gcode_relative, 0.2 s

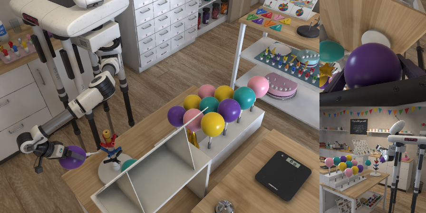R 470 -492 1013, 27 51 -82, -84 -30 -46, 106. Base. Camera 1250 -767 2004, -47 54 -70, 78 63 -5

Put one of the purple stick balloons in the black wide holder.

G91 G1 X11.2 Y-31.5 Z-20.5 A4.5 B2.0 C-5.4 S100.6
